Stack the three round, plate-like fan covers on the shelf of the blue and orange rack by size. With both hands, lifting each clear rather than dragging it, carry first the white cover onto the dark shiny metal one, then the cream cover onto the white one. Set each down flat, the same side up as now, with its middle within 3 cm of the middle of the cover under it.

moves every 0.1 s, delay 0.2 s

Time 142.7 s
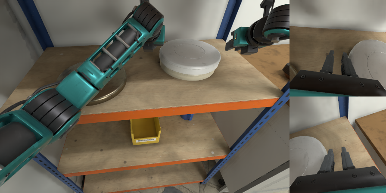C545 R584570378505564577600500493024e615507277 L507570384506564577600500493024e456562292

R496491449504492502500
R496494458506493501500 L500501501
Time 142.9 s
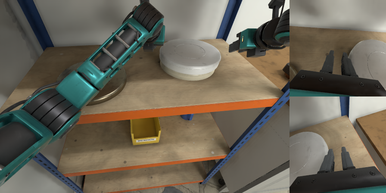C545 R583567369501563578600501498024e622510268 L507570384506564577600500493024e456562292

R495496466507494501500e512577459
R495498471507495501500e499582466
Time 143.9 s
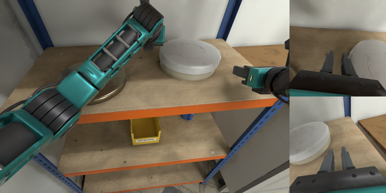C545 R583577354496542591600502503024e625564243 L507570384506564577600500493024e456562292

R500491536488502499500
R498485536487501498500 L500501501
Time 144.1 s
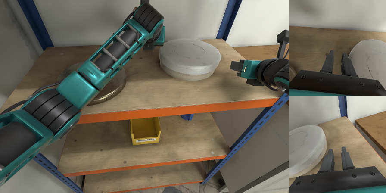C545 R585578362501546589600504496024e623566252 L507570384506564577600500493024e456562292

R497482532486501498500
R497488519491500499500
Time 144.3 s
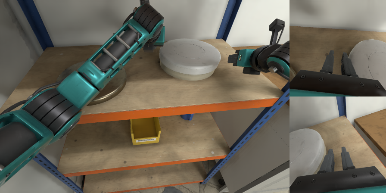C545 R585576370504554584600503494024e619567263 L507571384506564577600500493024e456562292

hold
L500500499
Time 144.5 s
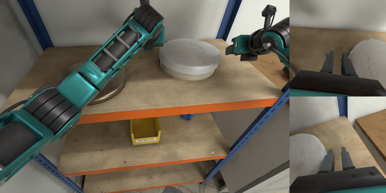C545 R584572378505562578600500493024e613565274 L507571384506564577600500493024e456562292

hold
hold
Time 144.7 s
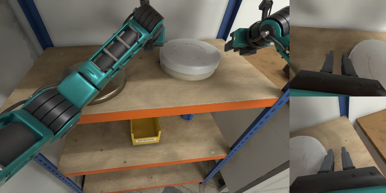C545 R584571379505564576600500493024e611565277 L507571384506564577600500493024e457562292

Le507505497
Le513508495
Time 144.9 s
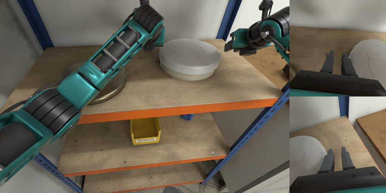C545 R584571379505564576600500493024e612565277 L507571384506564577600500493024e456562292

Le516509493
R500499500 Le517508492
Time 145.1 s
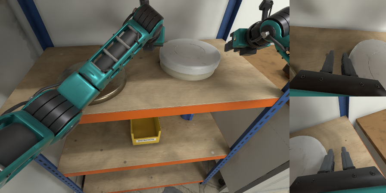C545 R584571379505564577600500493024e612565277 L506571384506564577600500493024e457563292

L500500500500499500500
R500500500
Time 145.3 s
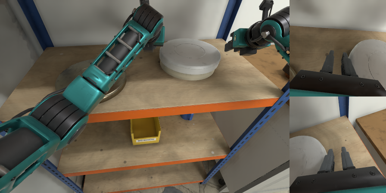C545 R584571379505564577600500493024e612565277 L507571384506564577600500493024e461565290

hold
hold
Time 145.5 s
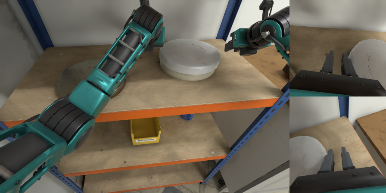C545 R584571379505564577600500493024e612565277 L507571384505564576600500493024e463566289

R497509500 L503508500
R494516501 L507516500e498503500
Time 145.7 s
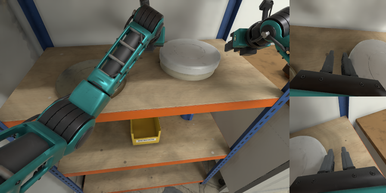C545 R584571379505564577600500493024e612565276 L507571384505564577600500493024e463566289

R491514501 L510514500e497500501
R490506501 L509506500e500496502
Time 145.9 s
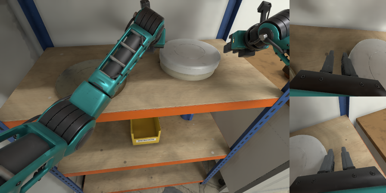C545 R583574379505564577600500493024e611565276 L508574384505564576600500494024e464566289

R490502500 L509502499e502495502
R491500500 L509500499e502494502
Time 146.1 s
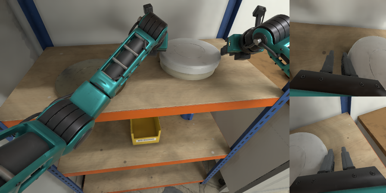C545 R581576379505564577600500493024e610567276 L510576384505564577600500494024e463566289

R492497501500500500500 L508497499e500494502
R492492501 L507492499e499492504
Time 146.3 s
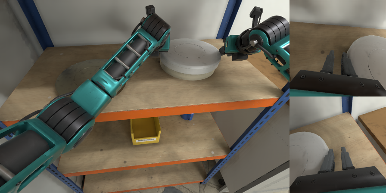C545 R580576380506564577600500493022e610568277 L511576384504564577600500494023e463565289

R493484500 L507483499e498488506
R493480499 L508478498e497485507
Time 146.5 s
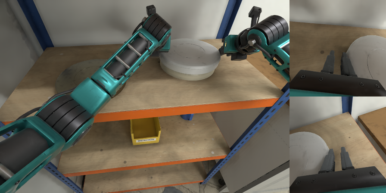C545 R579576380507564576600499492021e609568277 L511576384504564576600501494021e463564290

R494486499 L508484497
R494494500
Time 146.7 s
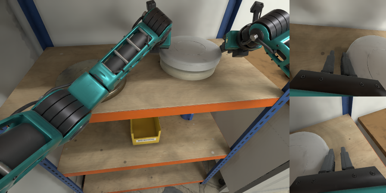C545 R579572379507564576600499492021e609567279 L511572385504564576600501495021e462562291

L507497498
hold
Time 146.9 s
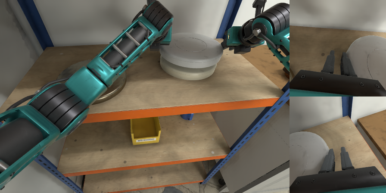C545 R579570379507564576600499492021e609565279 L511570384504564576600501495021e461559292

R490498499 L504496496
R475494497500496501500 L489493489500499499500
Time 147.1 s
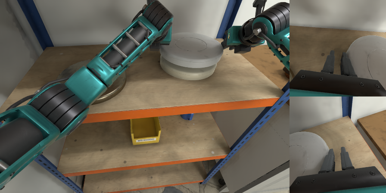C545 R579569379507564576600499492021e609565280 L511570385504564576600501495022e461559292

R458491495500494501500 L471490481500496499500
R449491493500493501500 L462490478501495498500
